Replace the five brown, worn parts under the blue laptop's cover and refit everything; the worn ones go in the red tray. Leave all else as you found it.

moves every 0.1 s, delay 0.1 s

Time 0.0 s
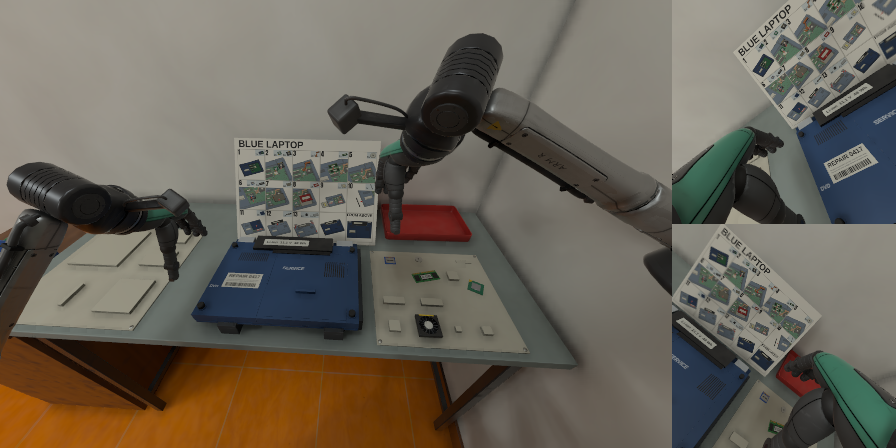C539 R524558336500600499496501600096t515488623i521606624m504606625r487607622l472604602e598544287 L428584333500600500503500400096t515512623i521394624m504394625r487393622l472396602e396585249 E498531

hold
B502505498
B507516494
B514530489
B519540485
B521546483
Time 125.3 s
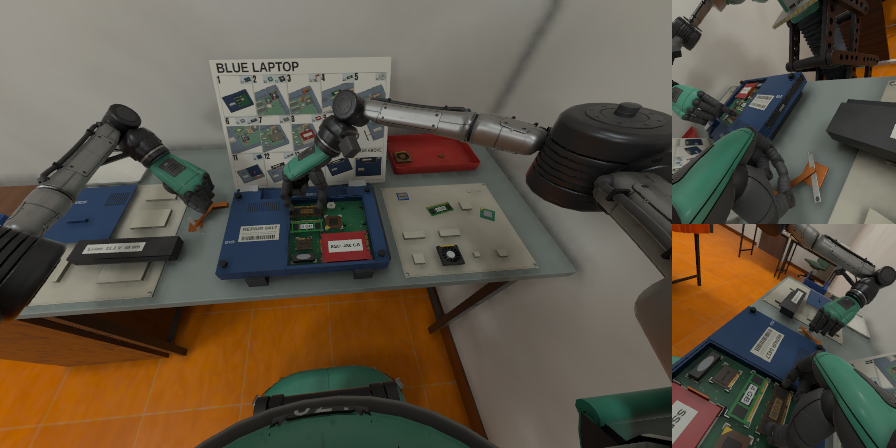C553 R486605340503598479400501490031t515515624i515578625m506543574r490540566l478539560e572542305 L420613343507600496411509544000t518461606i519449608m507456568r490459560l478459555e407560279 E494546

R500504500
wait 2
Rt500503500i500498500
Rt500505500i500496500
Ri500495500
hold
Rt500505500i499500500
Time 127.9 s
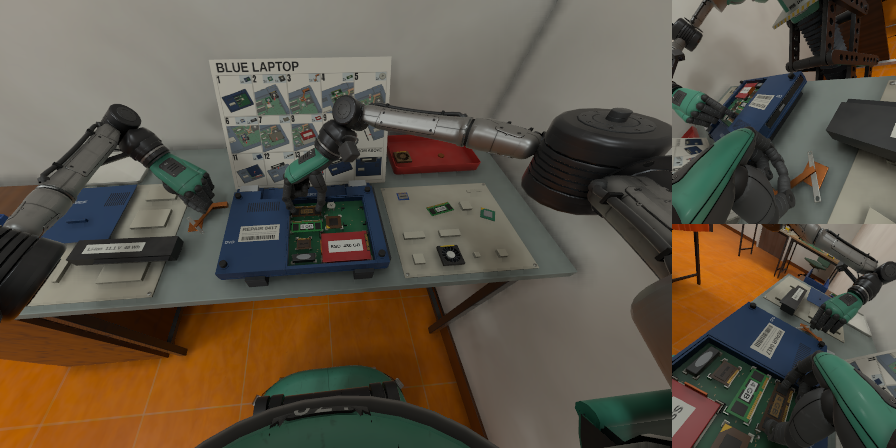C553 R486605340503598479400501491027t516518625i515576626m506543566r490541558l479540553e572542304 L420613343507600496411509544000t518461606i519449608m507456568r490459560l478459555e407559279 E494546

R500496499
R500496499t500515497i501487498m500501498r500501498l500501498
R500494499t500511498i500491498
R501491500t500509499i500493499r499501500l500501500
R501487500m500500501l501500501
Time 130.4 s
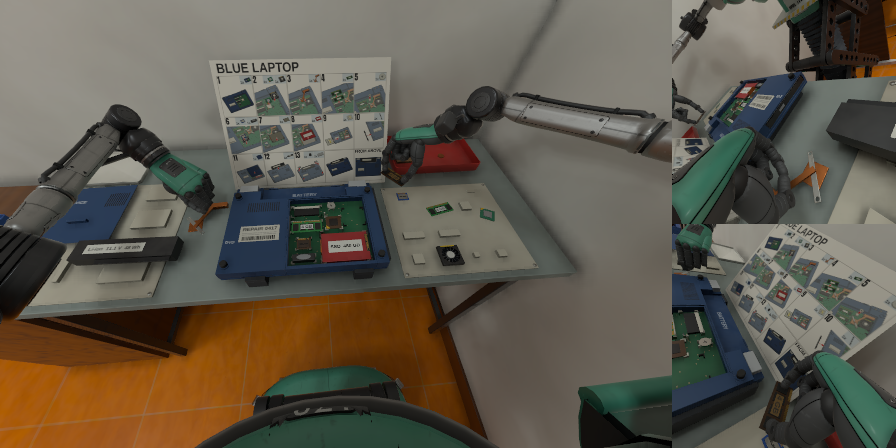C553 R545598365482597486440500580027t515519625i516577626m506545563r490543556l478542551e610533283 L419613343507600496411509544000t518461606i519449608m507456568r490459560l478459555e407560279 E494546

R533504541500523500500
R528505545500523500500
R524505548500524500500
R522505548500524500500e473500524
R520506546500524500500
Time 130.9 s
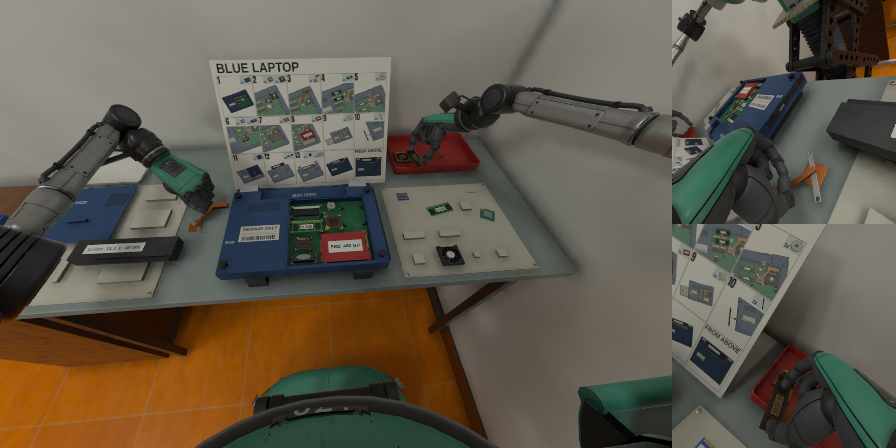C553 R562601388476597494480501598027t515519625i516577626m506545563r490543556l478542551e601534291 L419613343507600496411508544000t518461606i519449608m507456568r490459560l478459555e407560279 E494546

R518508543501524500500
R512522530501516499500
R505533517
R501531507
R499521502
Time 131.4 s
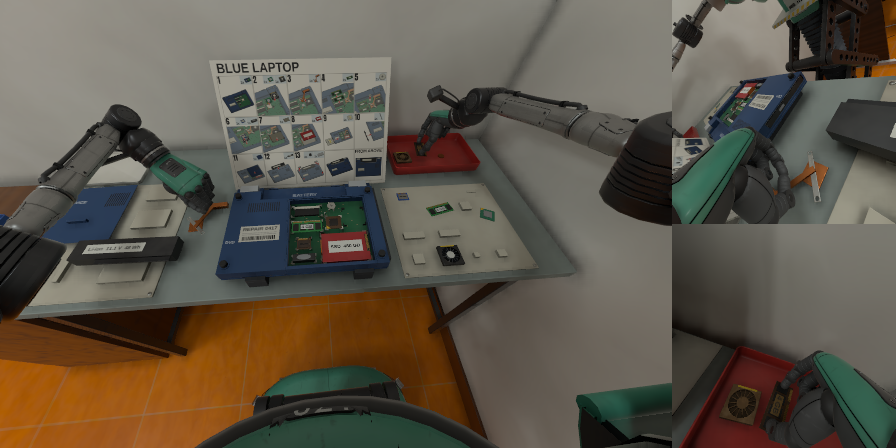C553 R569612404476597500508502600027t515519624i516577626m506545563r490543556l478542551e587542299 L420613343507600496411508544000t518461606i519449608m507456568r490459560l478459555e407560279 E494546

R499510500
R499503500501500500500t501516497i501484497
Rt500510498i500489498m500499502r500499502l500499501
Rt500499500i499500500m500500506r500496504l501499503
Rt500491500i500507500m500498508r500498508l501498507
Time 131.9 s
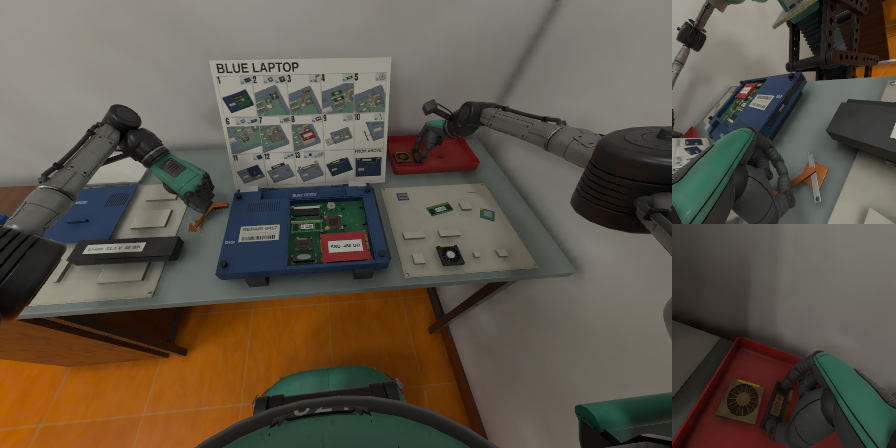C553 R569616405476597501508500600027t515518624i515577626m506545564r490542557l478541551e586544299 L420613343507600496411509544000t518461606i519449608m507456568r490459560l478459555e407560279 E494546

Rt500490500i500509500m500499509r500499507l501499505
Rr500500505
Rt500496500i500503500l500500502
Rt500499500r500500502
Rl500500502
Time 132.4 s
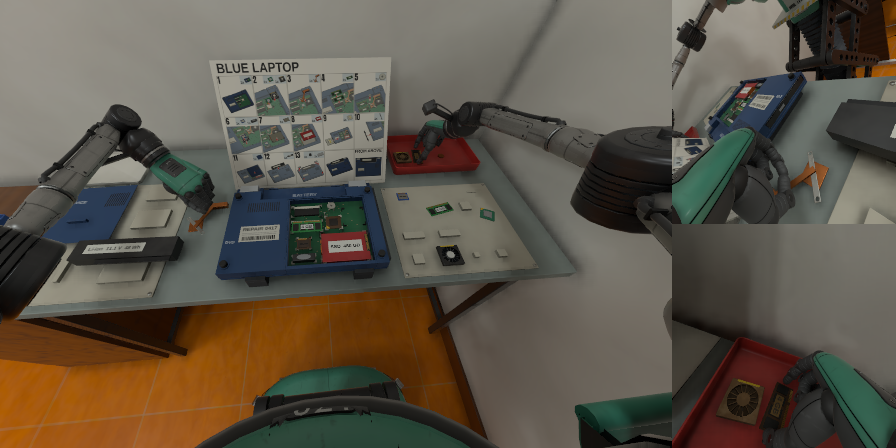C553 R569616405476597501508500600041t515509624i515585626m506543574r490540566l479539559e586544299 L420613343507600496411509544000t518461606i519449608m507456568r490459560l478459555e407559279 E494546

hold
hold
R500484498
R500470496500499500500t500502500i500499500
R501471490500493500500t500504500i500497500e519481492
R502482483500485500500t500504500i500496500
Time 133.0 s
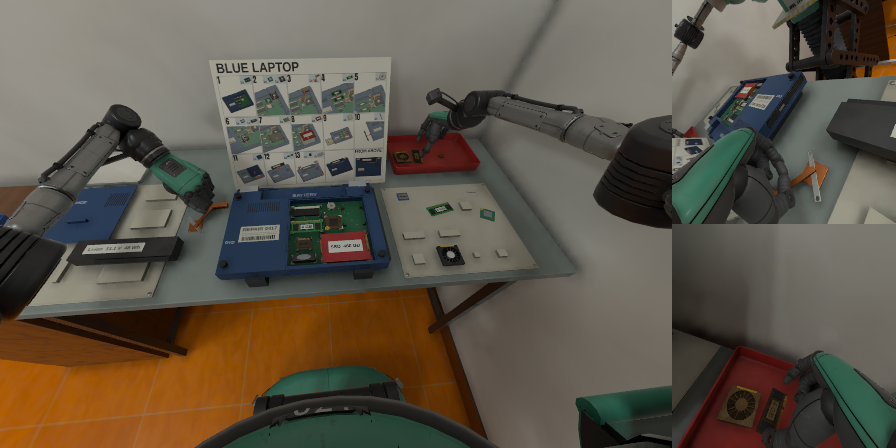C553 R569606402476597500501500600037t515511625i515583626m506543574r490540566l479540559e591538298 L420613343507600496411509544000t518461606i519449608m507456568r490459560l478459555e407559279 E494546

R502490480500478500500t500504500i500496500
R502497479500473499500t500499500i500500499
R502501477500471499500t500504500i500496500m500500499r500500499
R502501475500471500500t500501500i500498500m499500500
R501501473500470500500t500502500i500497500
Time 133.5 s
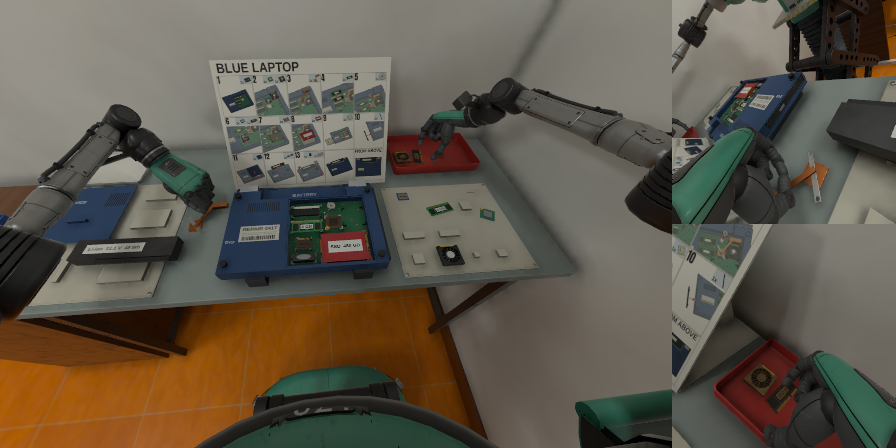C553 R570604389480597489453500588032t515514625i515579626m506543574r490540566l479540559e598541293 L420613343507600496411509544000t518461606i519449608m507456568r490459560l478459555e407559279 E494546

R501502472500470500500t501508499i501491499m500500499r500500498l500500499
R501503472500470500500t500501500i499500500m500500501r500500501l500499500
R502502473500470499500i500502500r500500501e495501503
R501502472499470499500m500500501e493499505
R501501472499470500500e493500505
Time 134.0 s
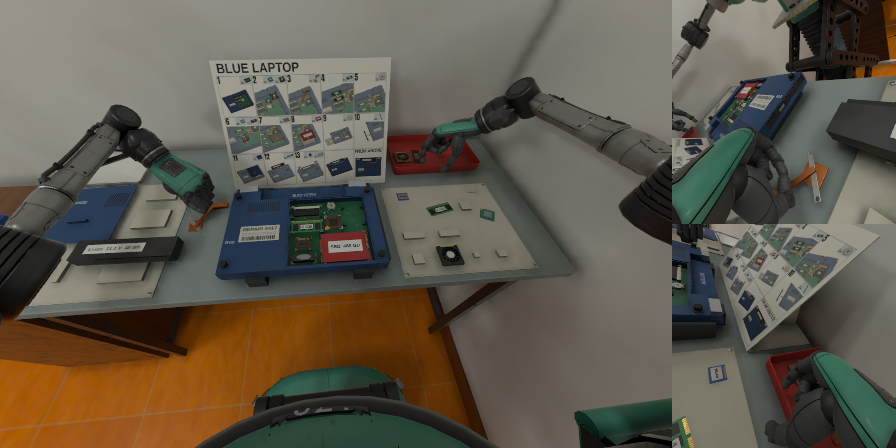C553 R571605374489598481413500550030t515516625i515578625m506543575r490540566l478539559e597543293 L419614343507600496411509544000t518461606i519449608m507456568r490459560l478459555e407559279 E494546

R501503472500470500500e494502504
R501502472500470499500
R500501472500470499500
R500502471499470499500
R500502471499470500500
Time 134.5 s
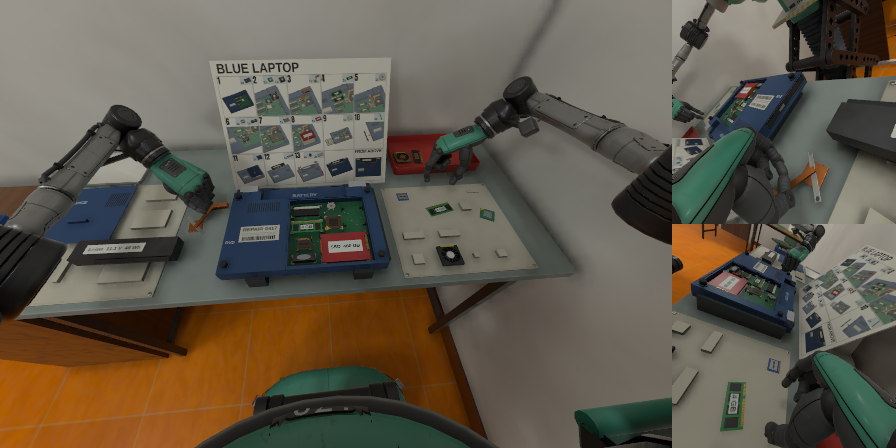C553 R572606360501598479400500498031t515515625i515579625m506543574r490540566l478539559e596543294 L419614343507600496411509544000t518461606i519449608m507456568r490459560l478459555e407559279 E494546

R500503473500471500500
R500506478500477500500
R501508485499485499500
R501506492499492500500
hold
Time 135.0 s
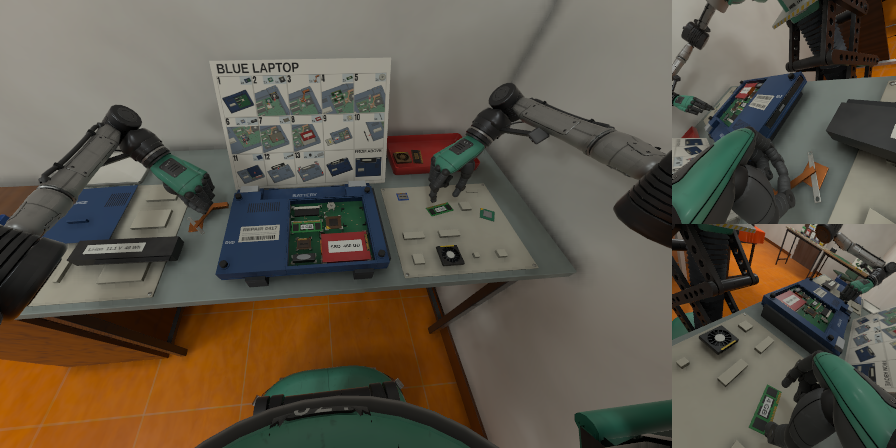C553 R572608351507598480405500468031t515515625i515579625m506543574r490540566l478539559e597544293 L420614343507600496411509544000t518461606i519449608m507456568r490459560l478459555e407560279 E494546

hold
hold
R500510497e500500501
R500519494499500500500
R500518495
